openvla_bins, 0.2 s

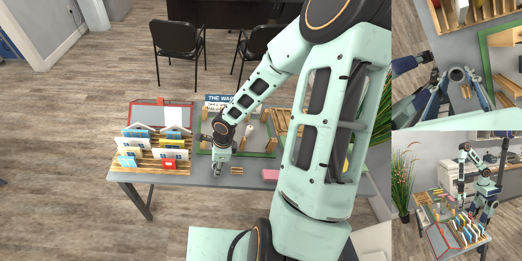R 88 148 762, 0 63 78, 6 -78 63, 45. Base. Camera 730, 0 -63 -78

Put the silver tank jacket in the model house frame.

129 118 115 128 128 128 72 128 128 128
